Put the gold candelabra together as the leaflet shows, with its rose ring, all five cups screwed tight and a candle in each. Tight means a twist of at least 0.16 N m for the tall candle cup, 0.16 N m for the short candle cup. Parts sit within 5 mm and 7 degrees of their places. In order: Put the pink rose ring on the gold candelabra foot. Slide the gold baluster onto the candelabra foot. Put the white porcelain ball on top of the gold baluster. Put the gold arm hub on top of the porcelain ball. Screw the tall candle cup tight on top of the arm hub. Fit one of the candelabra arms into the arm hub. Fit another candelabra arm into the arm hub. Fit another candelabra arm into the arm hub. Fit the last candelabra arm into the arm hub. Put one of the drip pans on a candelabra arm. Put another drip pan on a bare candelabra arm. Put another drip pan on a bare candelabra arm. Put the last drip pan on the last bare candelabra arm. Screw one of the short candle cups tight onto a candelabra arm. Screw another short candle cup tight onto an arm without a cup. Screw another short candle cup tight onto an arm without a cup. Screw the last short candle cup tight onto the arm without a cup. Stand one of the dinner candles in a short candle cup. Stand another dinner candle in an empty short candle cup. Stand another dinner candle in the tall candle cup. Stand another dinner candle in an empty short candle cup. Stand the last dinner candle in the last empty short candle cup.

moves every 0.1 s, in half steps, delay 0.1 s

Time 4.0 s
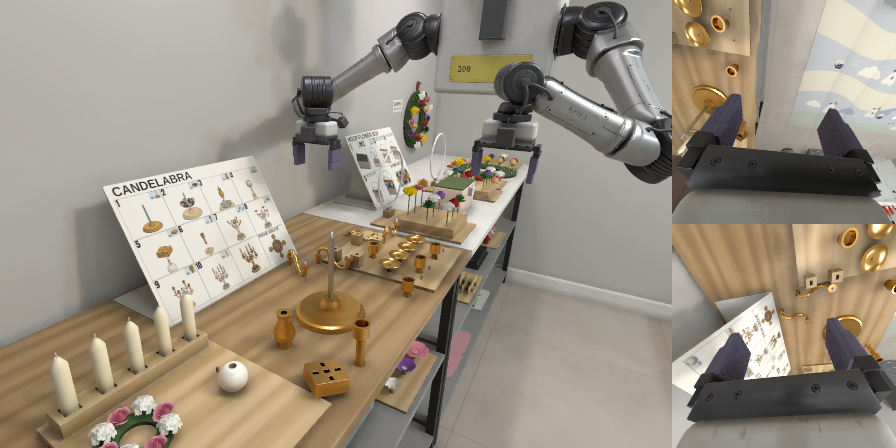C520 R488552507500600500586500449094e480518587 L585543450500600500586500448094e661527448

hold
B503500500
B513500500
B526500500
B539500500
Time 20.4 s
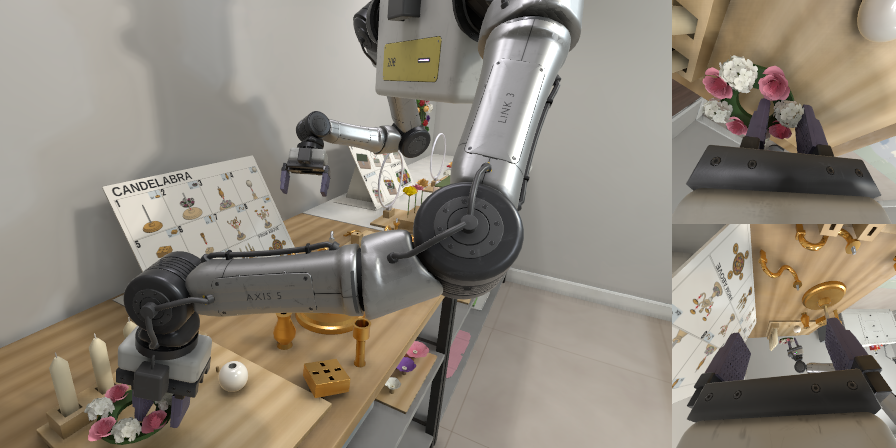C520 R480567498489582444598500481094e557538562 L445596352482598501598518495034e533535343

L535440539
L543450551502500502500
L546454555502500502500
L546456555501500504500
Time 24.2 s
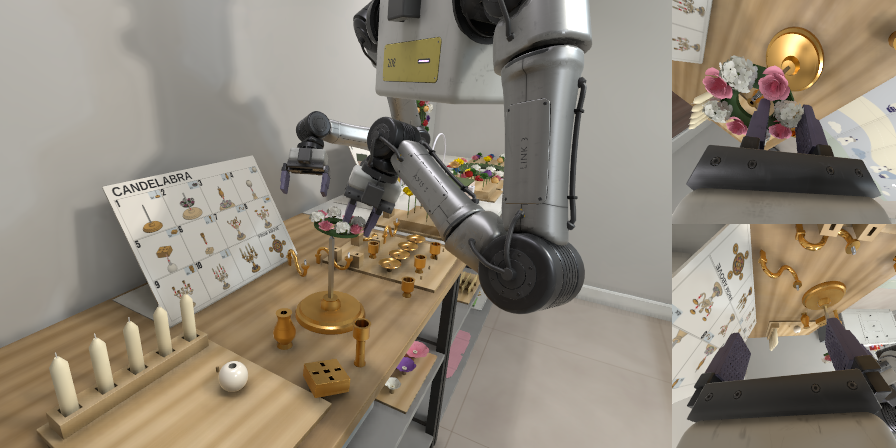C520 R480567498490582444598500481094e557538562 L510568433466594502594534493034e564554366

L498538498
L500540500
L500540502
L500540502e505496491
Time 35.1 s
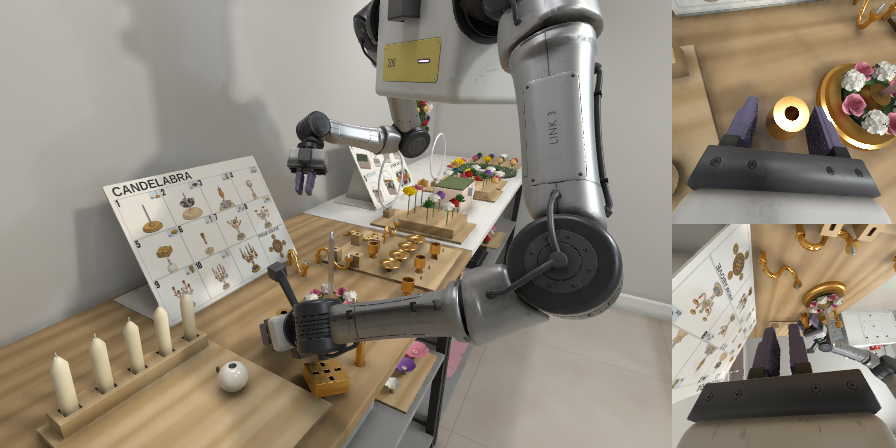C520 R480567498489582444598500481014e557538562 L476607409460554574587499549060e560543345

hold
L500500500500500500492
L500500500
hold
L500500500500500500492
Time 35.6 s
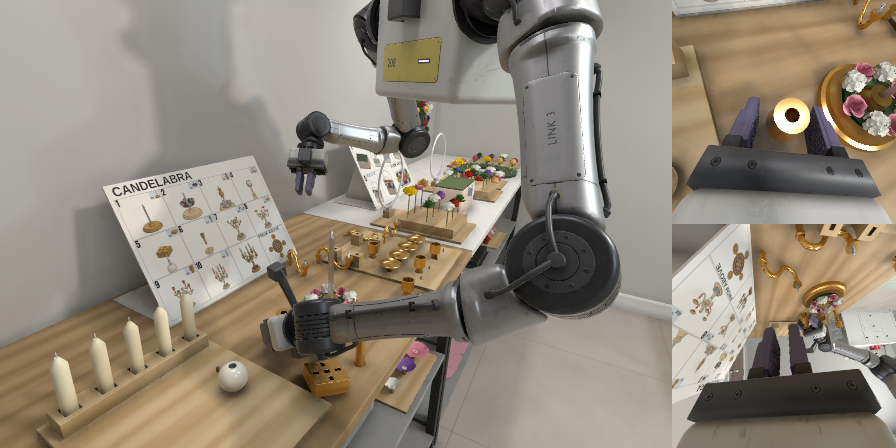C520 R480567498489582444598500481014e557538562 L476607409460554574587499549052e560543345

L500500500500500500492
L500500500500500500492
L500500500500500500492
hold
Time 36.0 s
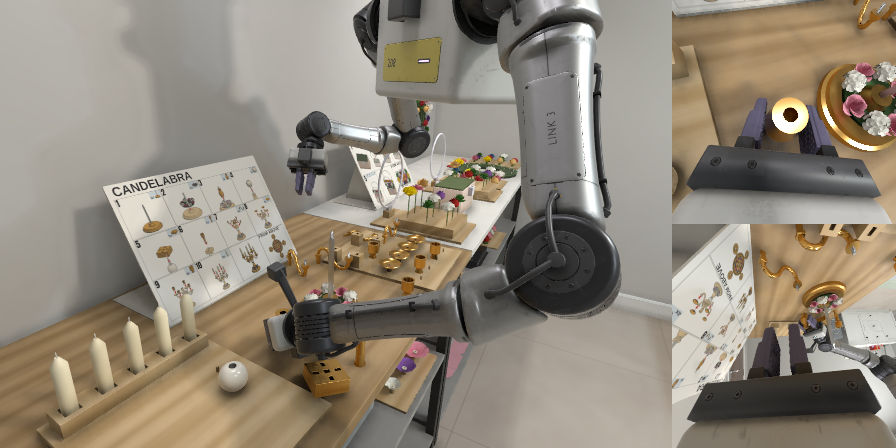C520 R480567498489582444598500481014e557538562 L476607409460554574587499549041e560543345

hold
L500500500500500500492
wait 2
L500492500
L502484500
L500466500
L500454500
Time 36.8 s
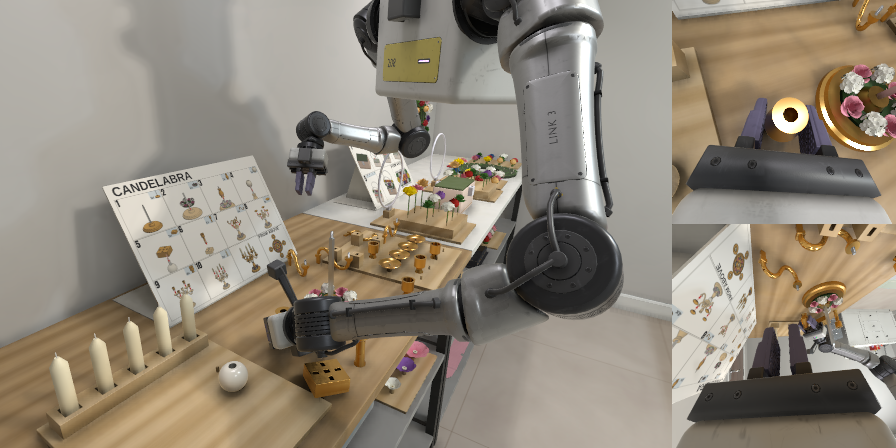C520 R480567498489582444598500481014e557538562 L476605409460554573587499549041e560542343

L502438502
L504432503e500468462
L507428505
L509428507
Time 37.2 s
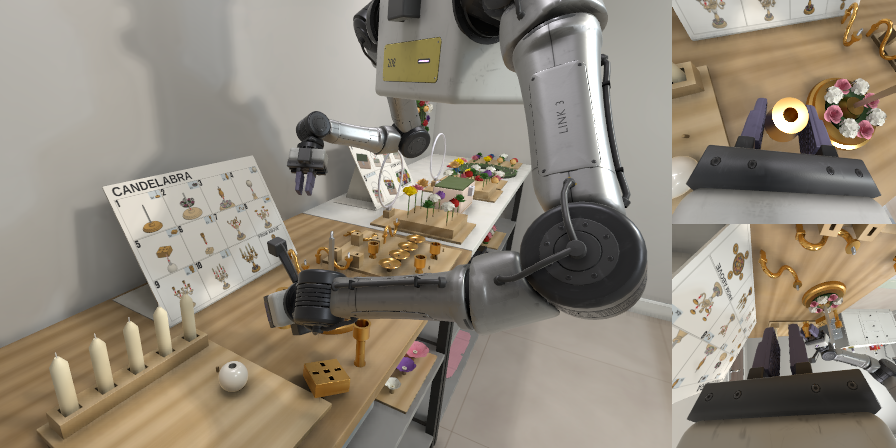C520 R480567498490582444598500481014e557538562 L476593409460555573587499549041e560536336

L512430514
L514432514
L514432516
L514432514
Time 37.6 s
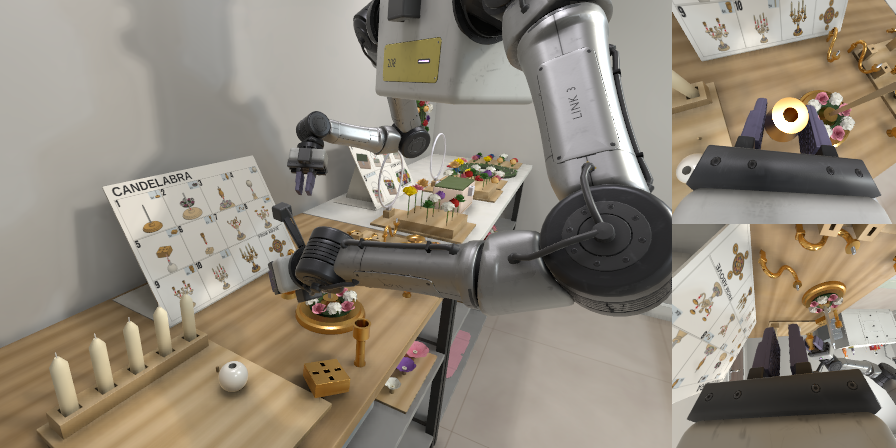C520 R480567498490582444598500481014e557538562 L479579412459555573587499549041e562531332

L514432514
L516432516
L519436523
L524440530
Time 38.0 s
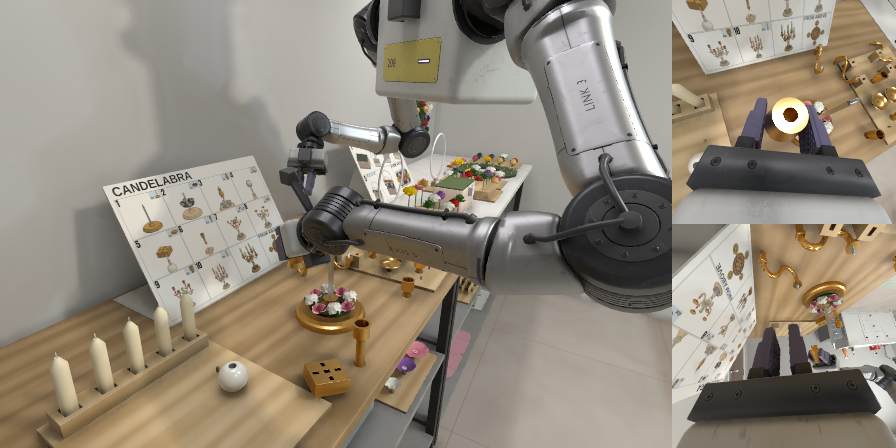C520 R480567498490582444598500481014e557538562 L482565415460555573587499549041e564530330

L530454541
L535470550
L538486558e524542544
L538496560e537554562
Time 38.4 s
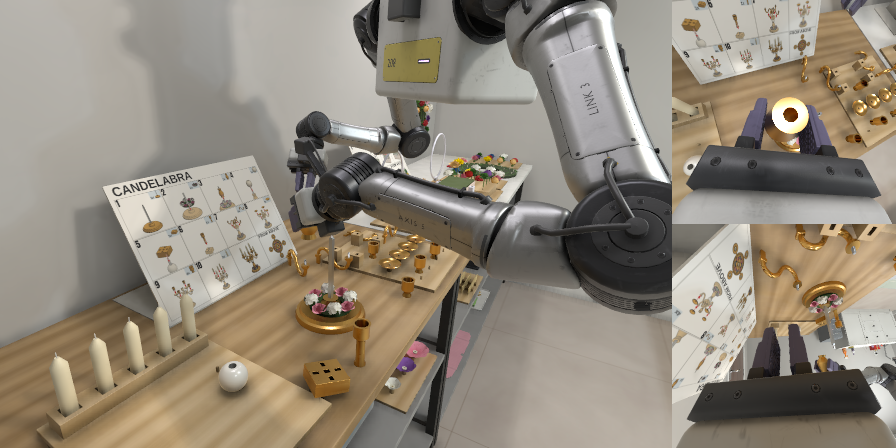C520 R480567498490582444598500481014e557538562 L488557423460555573587499549041e567534335

L534502556e544554571
L531504547e543546567
L522504531
L514502518e523520534
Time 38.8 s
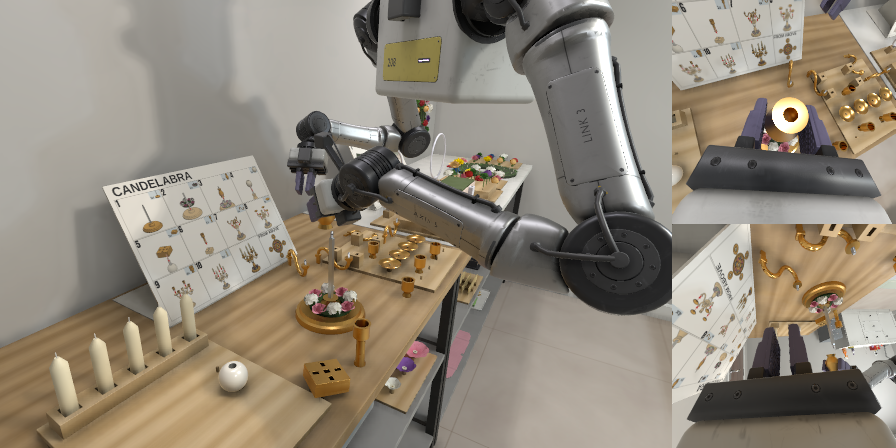C520 R480567498490582444598500481014e557538562 L495557434460554574587499549041e575544347

L505500507
L503500505
hold
hold
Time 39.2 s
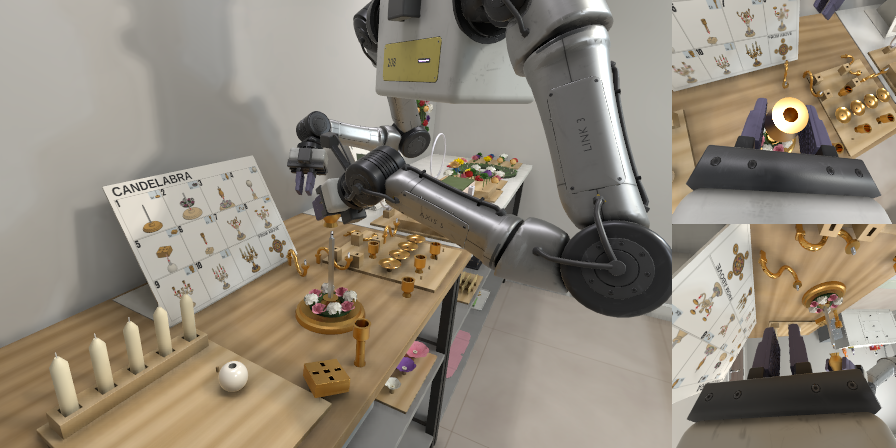C520 R480567498489582444598500481014e557538562 L496557436460554574587499549041e577545350

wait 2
L500502498
L502506498500500498500
L504508501
L504508501
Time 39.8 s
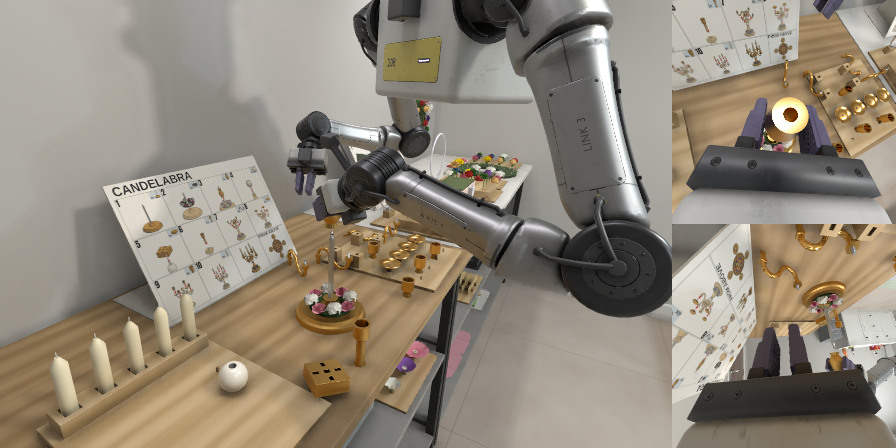C520 R480567498489582444598500481014e557538562 L497558436460555574587498549041e577545350

L502508500
L500510498
L500512500
L500512500
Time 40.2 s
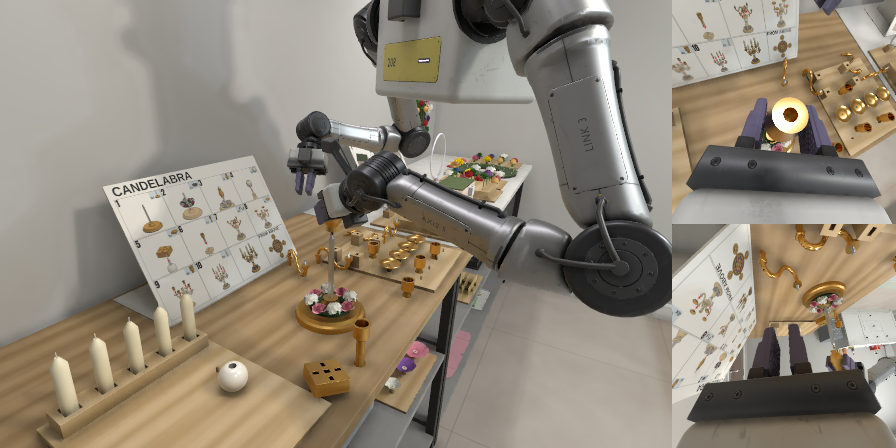C520 R480567498489582444598500481014e557538562 L497560436460555574587498549041e578545350

L500510500
L500508500
L500508500
hold
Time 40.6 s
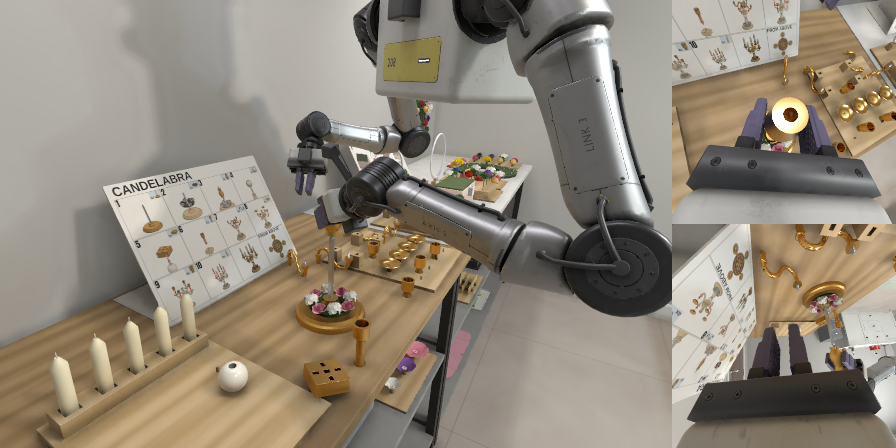C520 R480567498489582444598500481014e557538562 L497562436460555574587498549041e579545350

L500502500
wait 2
L500502498
hold
L500504500
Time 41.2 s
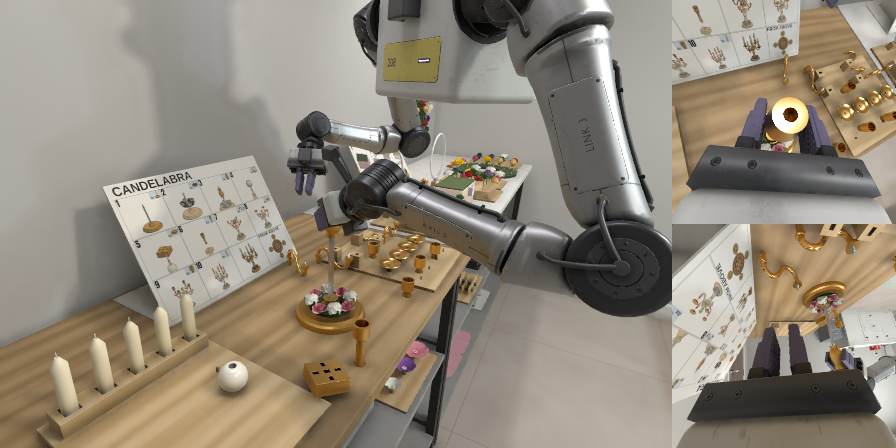C520 R480567498489582444598500481014e557538562 L497563436460555574587498549041e579545350

L500506500
L500508500
L500510500
L500510500
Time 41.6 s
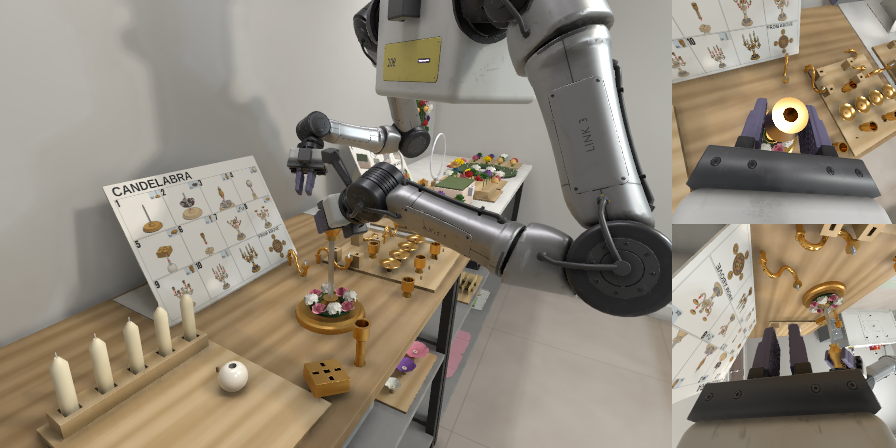C520 R480567498489582444598500481014e557538562 L497564436460555574587498549041e579545350

L500512500
L500512500
L500512500
L500510500
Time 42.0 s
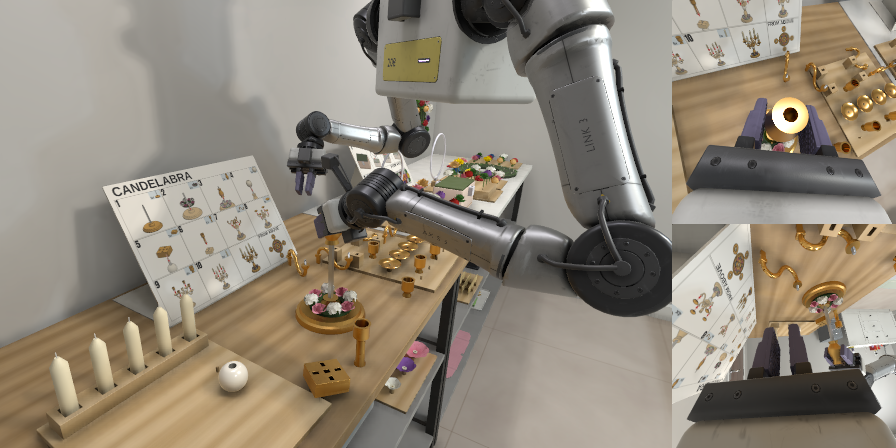C520 R480567498489582444598500481014e557538562 L497567436460555574587498549041e579545350

L500510500
L500512500
L500512500
L500512500
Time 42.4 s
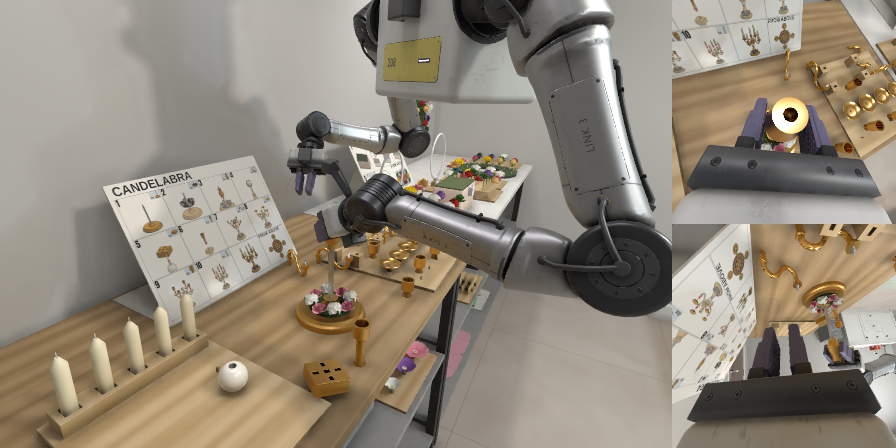C520 R480567498489582444598500481014e557538562 L497569436460555574587498549041e579545351

L500510500
L500512500
L500512500
L500512500
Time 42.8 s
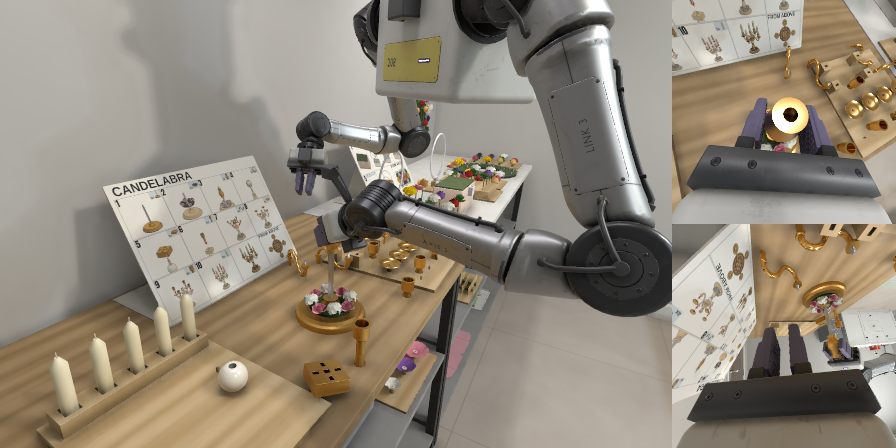C520 R480567498489582444598500481014e557538562 L497572436460555574587498549041e580545351

L500510500
L500510500
L500512500
L500512500
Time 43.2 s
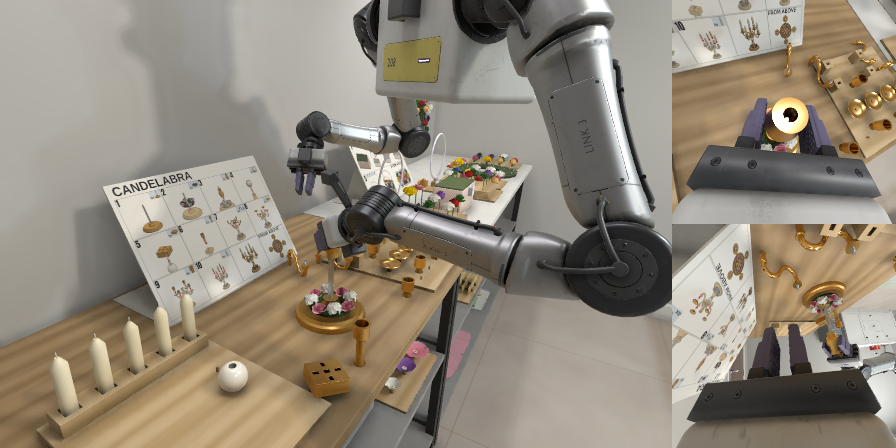C520 R480567498489582444598500481014e557538562 L497574436460555574587498549041e580545351

L500512498
L500510498
L500512500
L500512500
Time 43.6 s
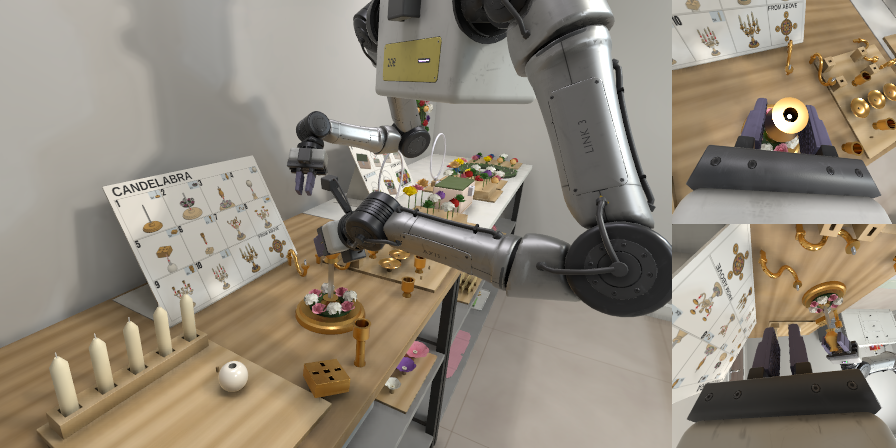C520 R480567498489582444598500481014e557538562 L497577436460555574587498549041e580545351

L500512500
L500510500e495498495
L500510500
L498510500
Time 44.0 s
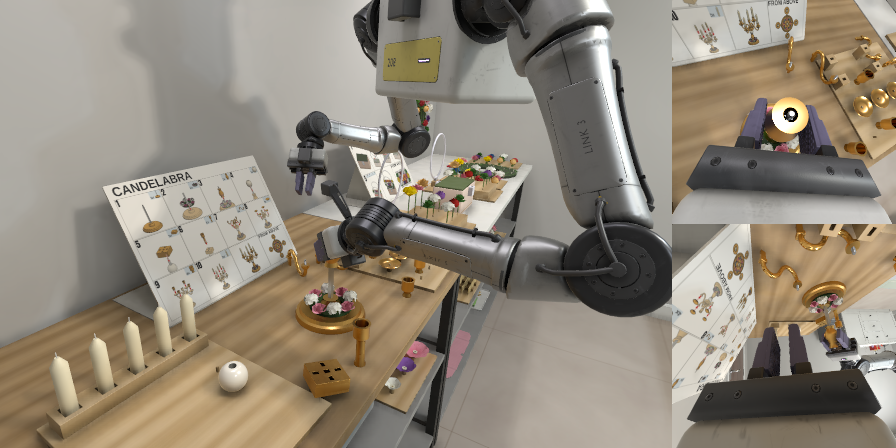C520 R480567498489582444598500481014e557538562 L497579436460555574587498548041e579545351

L500512500
L500512500
L500512500
L500510500
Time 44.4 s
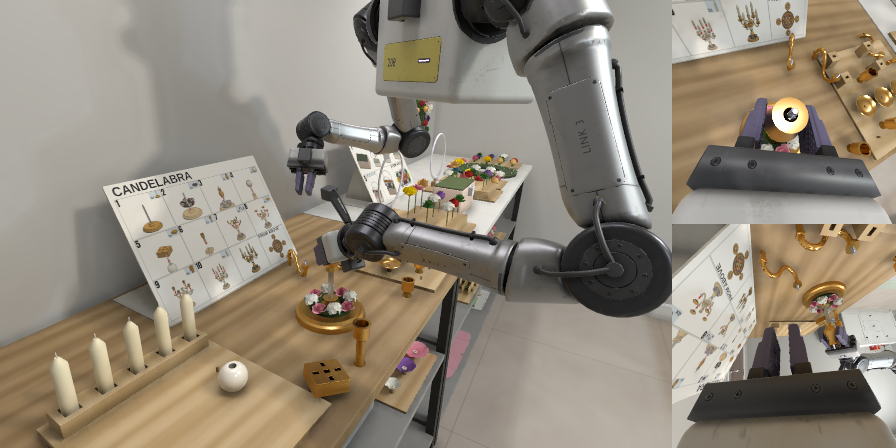C520 R480567498489582444598500481014e557538562 L497582436460555574587498549041e579545351

L500510500
L500512500
L500512498
L500510498
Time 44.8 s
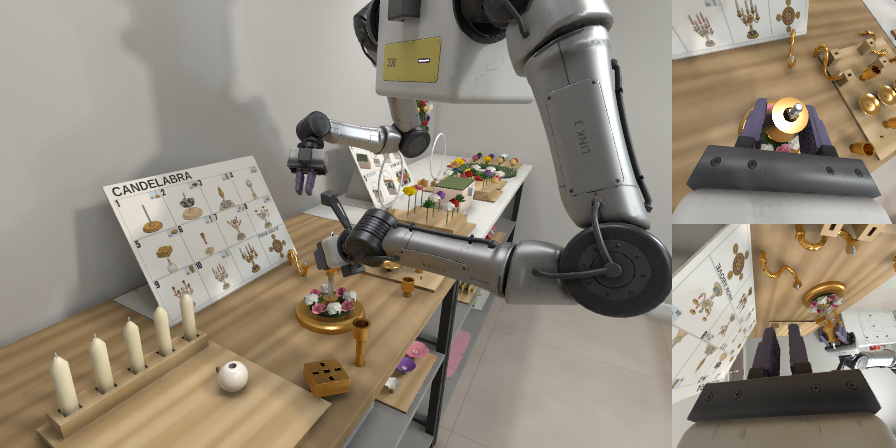C520 R480567498489582444598500481014e557538562 L497584436460555574587498549041e579546351

L500510498
L498512500
L498512500
L500512500
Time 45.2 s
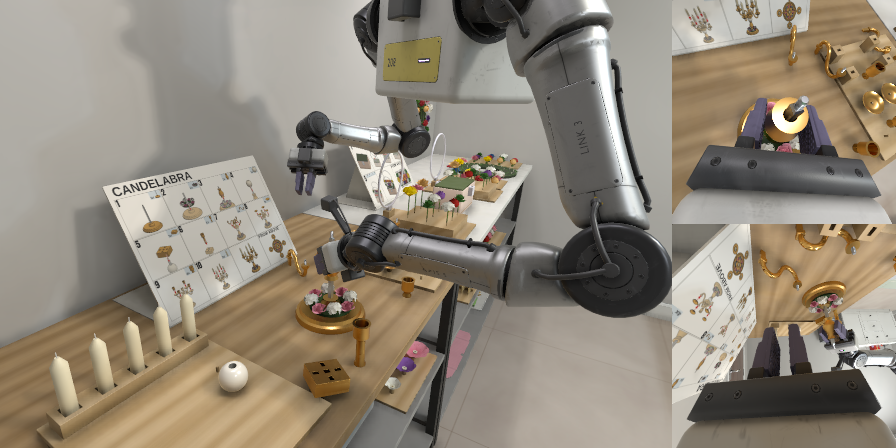C520 R480567498489582444598500481014e557538562 L497586436460555574587498549041e578546351

L500512500
L500512500
L500510500
L500510500
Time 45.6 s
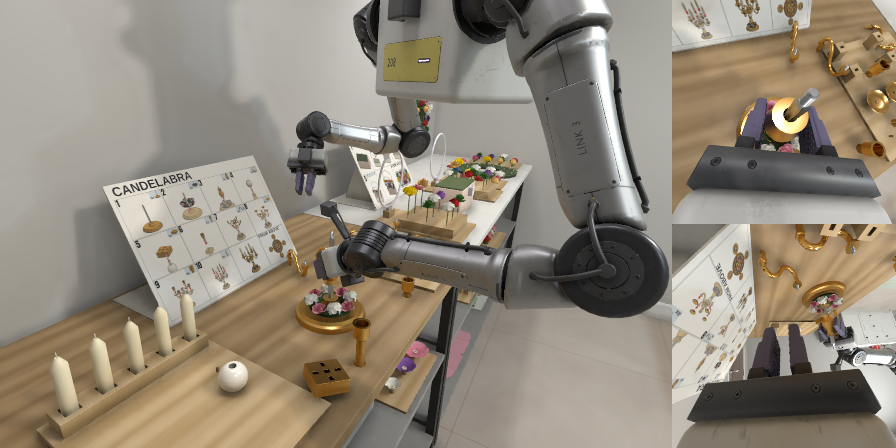C520 R480567498489582444598500481014e557538562 L497589436460555574587498549041e578546352

L500510500
L500512500
L500512500
L500512500
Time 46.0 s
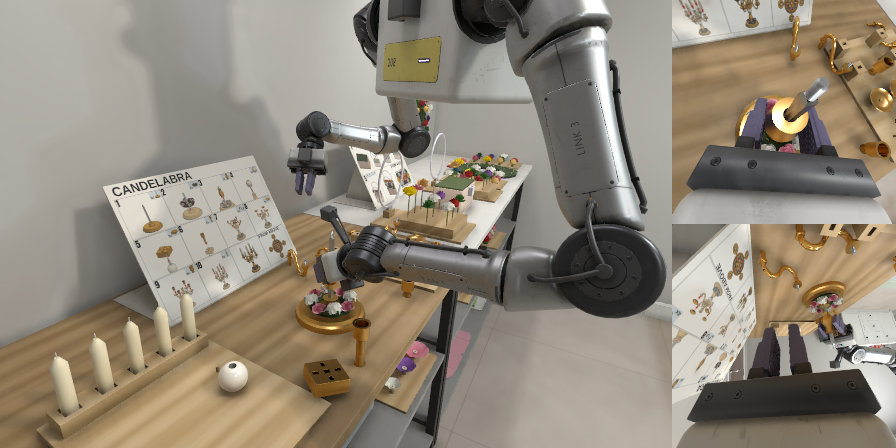C520 R480567498489582444598500481014e557538562 L497591436460555574587498549041e577546352

L500510500
L500510500
L500512500
L500512500
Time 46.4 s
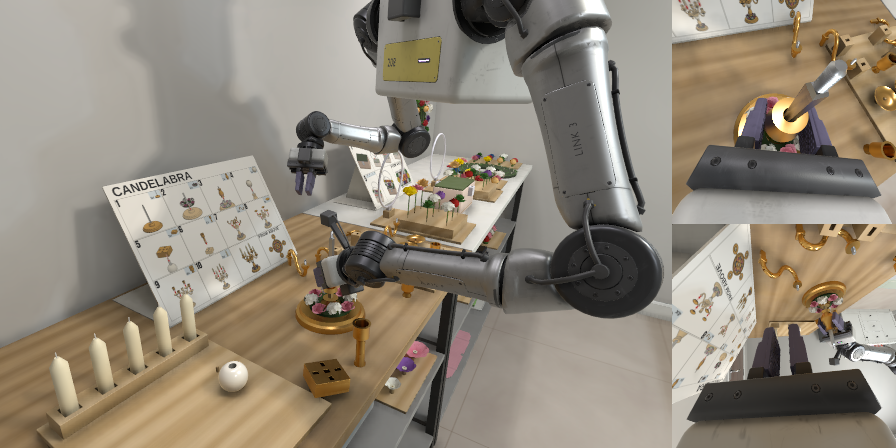C520 R480567498489582444598500481014e557538562 L497594436460555574587498549041e577547352

L500512500
L500512500
L500512500
L500510498
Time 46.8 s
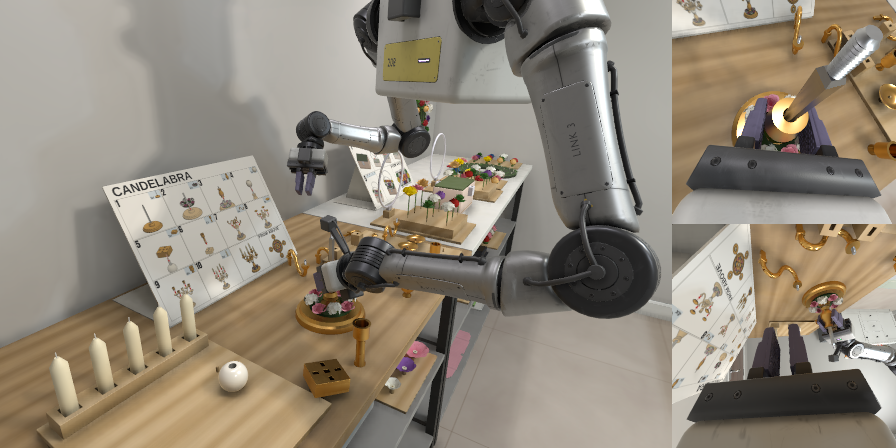C520 R480567498489582444598500481014e557538562 L497596436460555574587498549041e576547353

L500508498
L500506498
L500506500
L500500500500500500500
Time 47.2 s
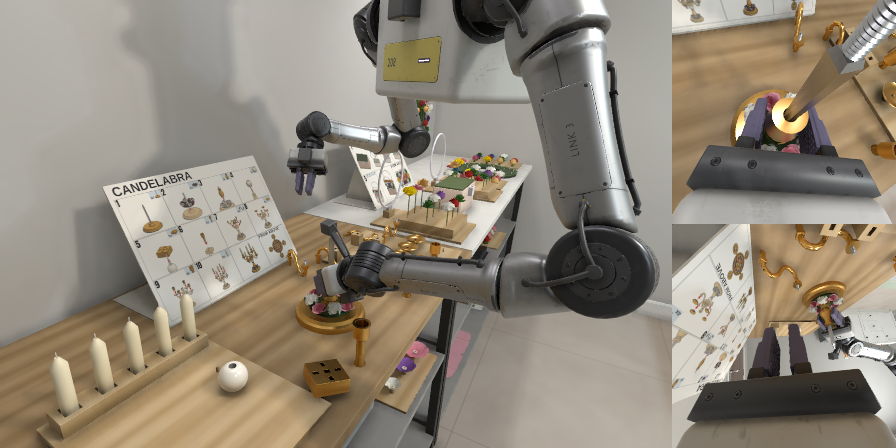C520 R480567498489582444598500481014e557538562 L497597436460554574587499549041e576547353

hold
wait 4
L500500500500500500520
hold
hold
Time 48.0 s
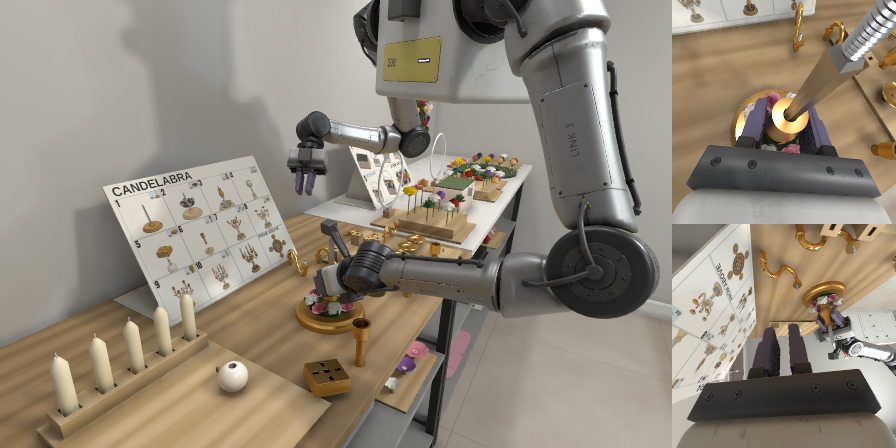C520 R480567498489582444598500481014e557538562 L497597436460554574587499549041e576547353

hold
hold
hold
hold
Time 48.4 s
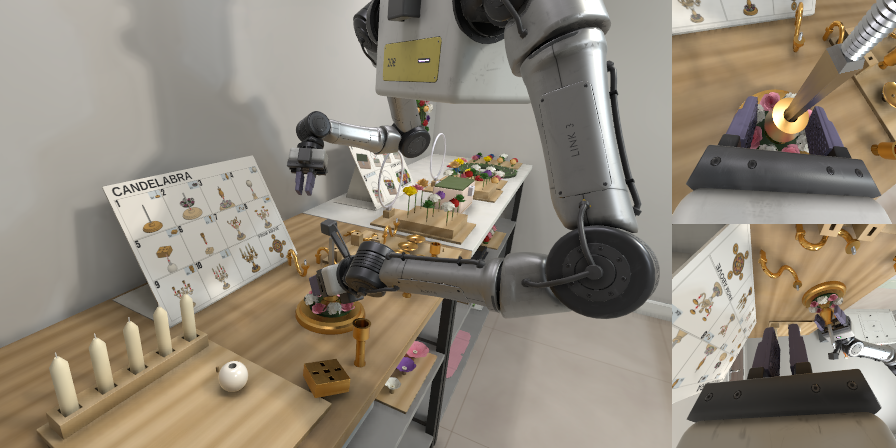C520 R480567498489582444598500481014e557538562 L497597436460554574587499549061e576547353

hold
L503498492
L508494485
L517484470
L524474459
L528464447
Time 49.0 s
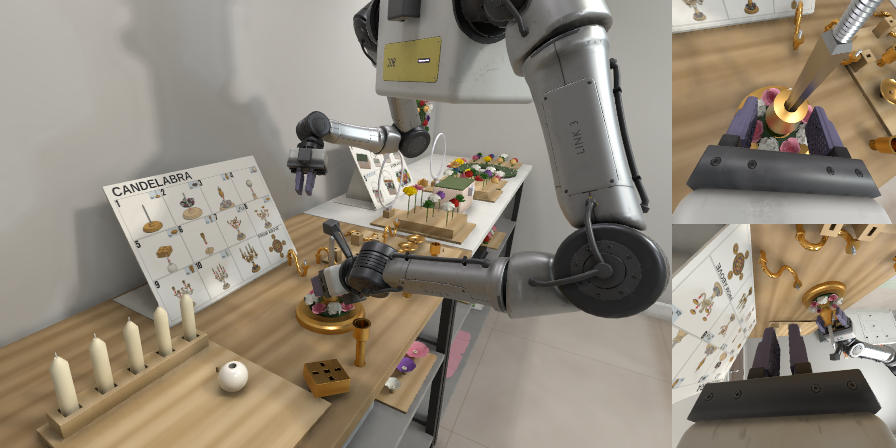C520 R480567498489582444598500481014e557538562 L499595432460554574587499549061e579543347

L527456443
L515456438
L500464431
L478480428
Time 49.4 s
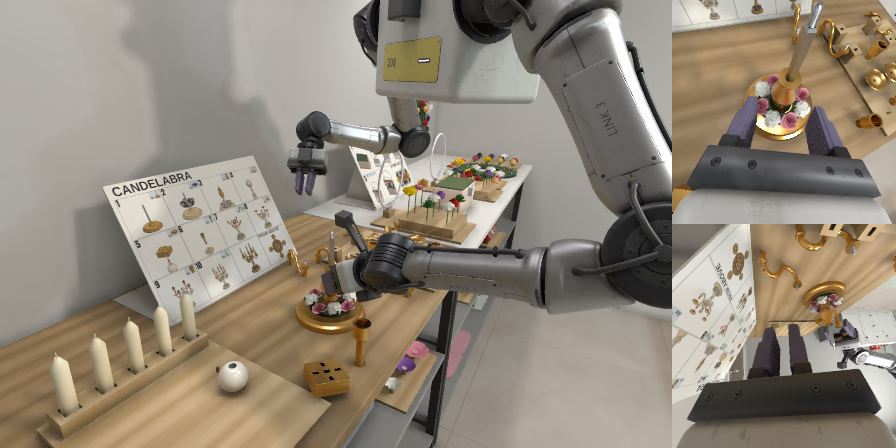C520 R480567498490582444598500481014e557538562 L504587420460554574587499549061e582533336

L462494430
L451502432
L451502432
L453502433
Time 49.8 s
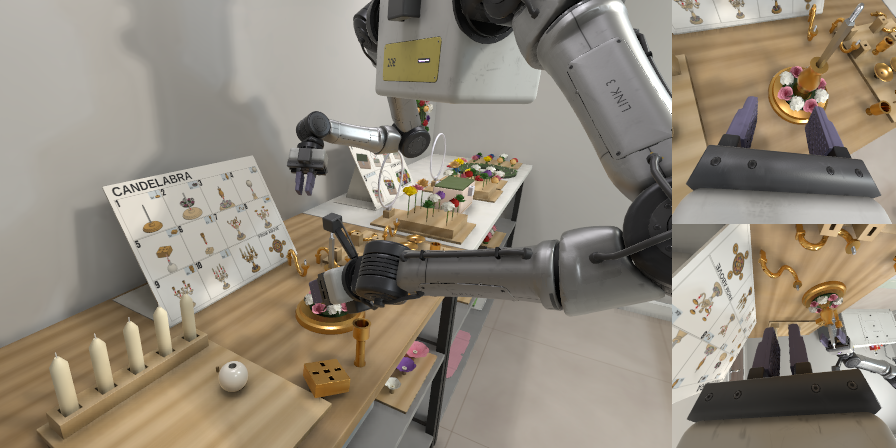C520 R480567498489582444598500481014e557538562 L496585405460554574587499549061e577527329

L453502433
L453502433
L453502433
L453502433
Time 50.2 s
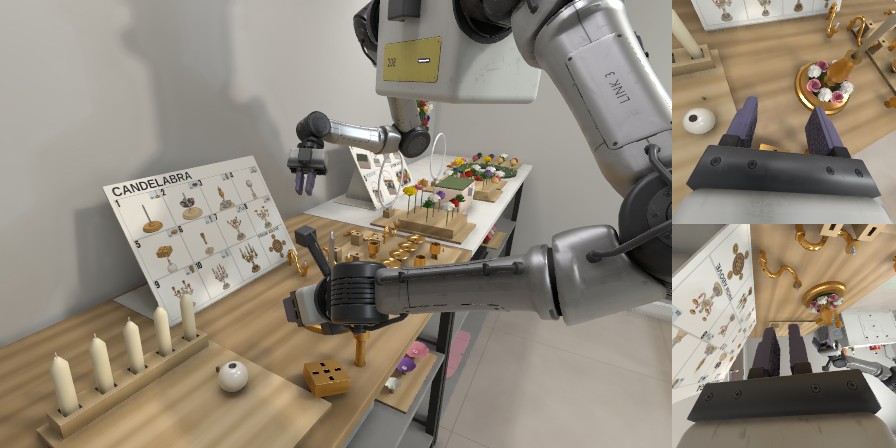C520 R480567498489582444598500481014e557538562 L486586391460554574587498548061e573526328

L453502433
L451502432
L451502432498498502500
L451504434
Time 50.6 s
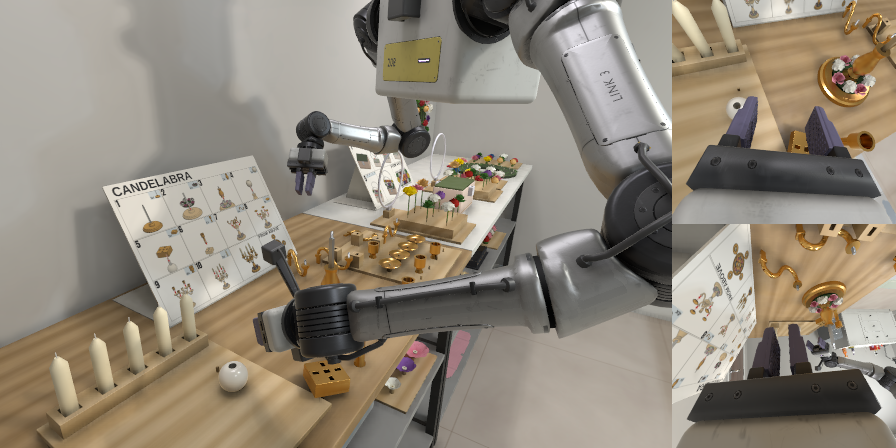C520 R480567498489582444598500481014e557538562 L477586377460554574587498548061e568527328

L452510438
L453530465
L456550494
L467558521
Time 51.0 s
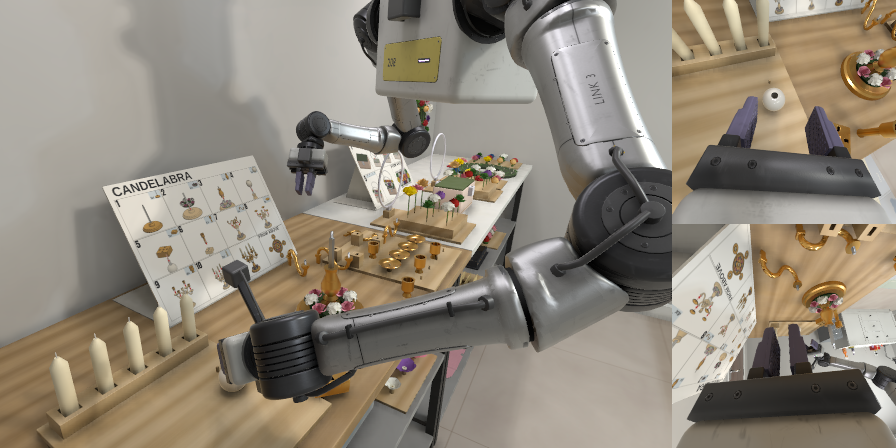C520 R480567498489582444598500481014e557538562 L467590367459554573587499549061e559531332

L478552529
L487538522
L492524513
L497510508
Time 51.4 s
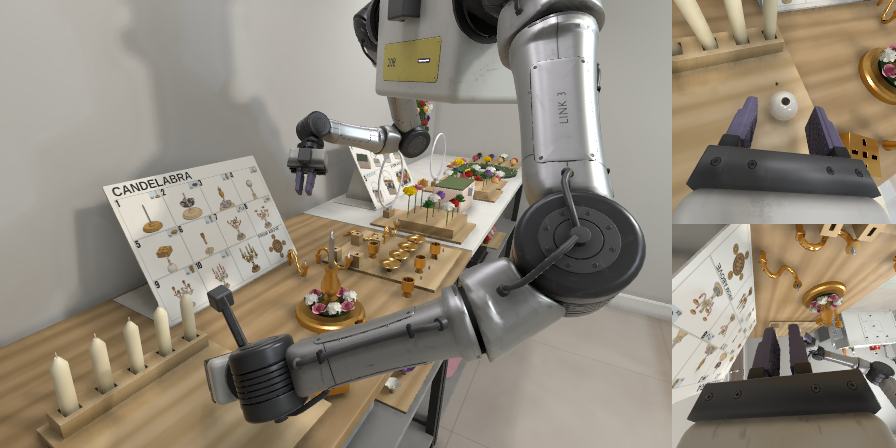C520 R480567498489582444598500481014e557538562 L463599372459554573587499549061e554536338

hold
hold
hold
L500502500
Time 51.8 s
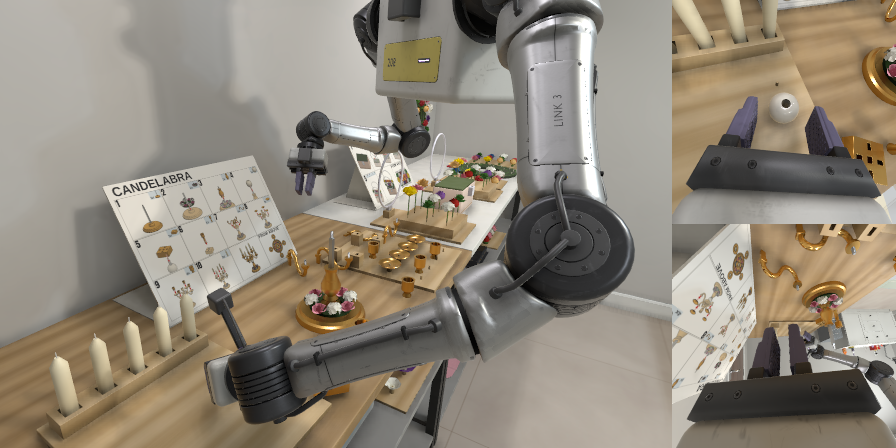C520 R480567498489582444598500481014e557538562 L462600373459555573587500549061e554537338

L497506504
L497510508
L496512512
L496514514
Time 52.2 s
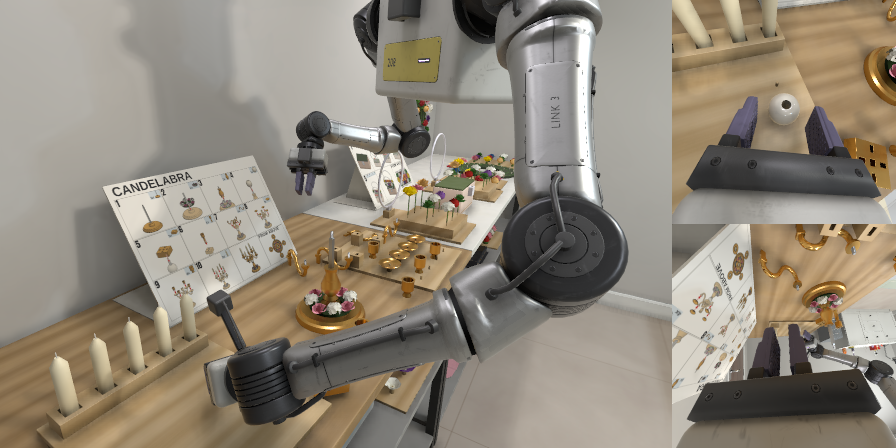C520 R480567498489582444598500481014e557538562 L462602374459555573587500549061e553538339

L494518515
L491520517
L491520517e484506512
L494516515
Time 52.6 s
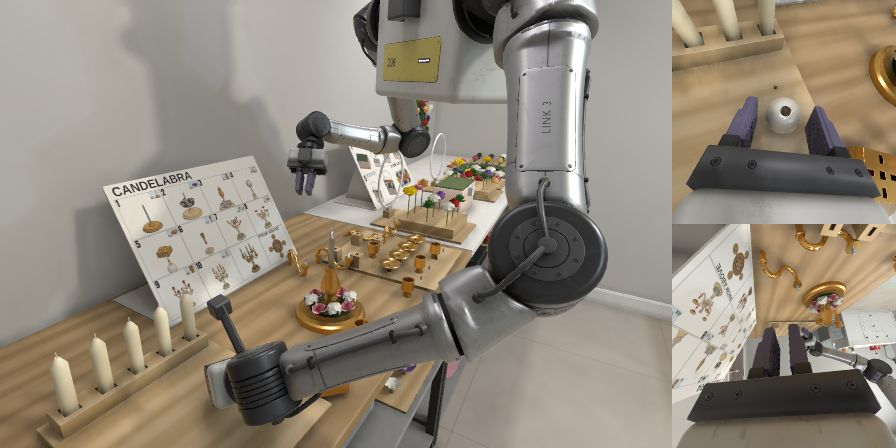C520 R480567498489582444598500481014e557538562 L460606377459555573587499549061e550540342

L494514511
L497510508
L497506506
hold
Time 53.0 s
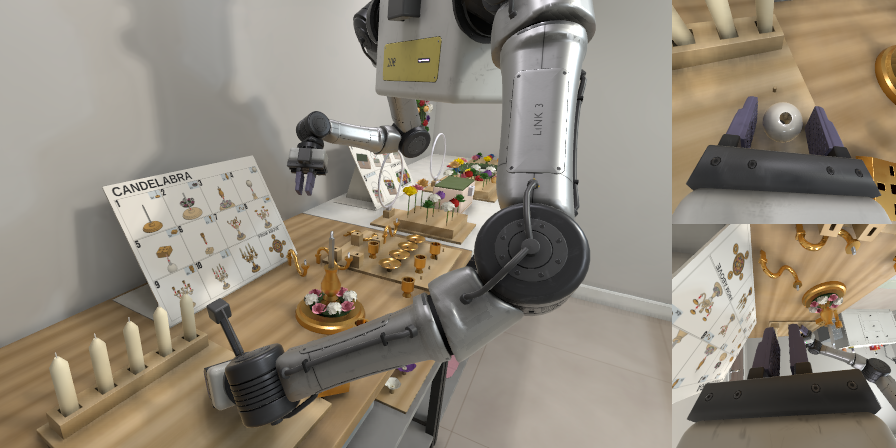C520 R480567498489582444598500481014e557538562 L460608379459555573587500549061e549540344

L500502500
hold
hold
L500500500500502500495
hold
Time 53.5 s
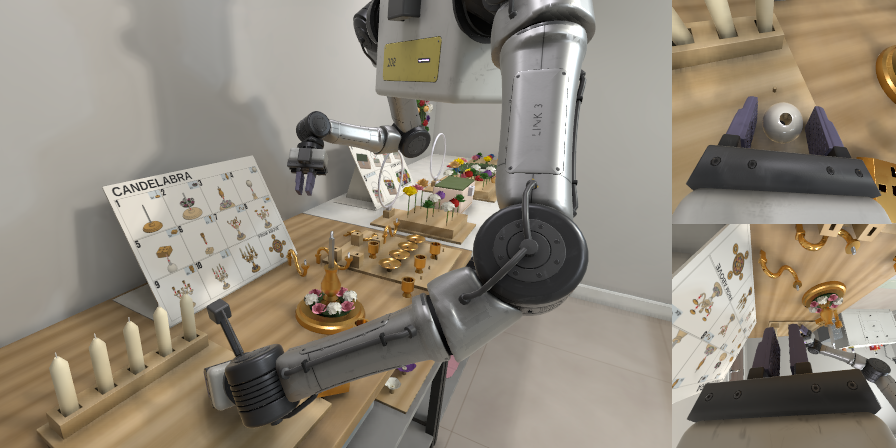C520 R480567498489582444598500481014e557538562 L460608379459555573587500549061e549541344

L500500500500500500500
L500500500
hold
L500500500500500500495
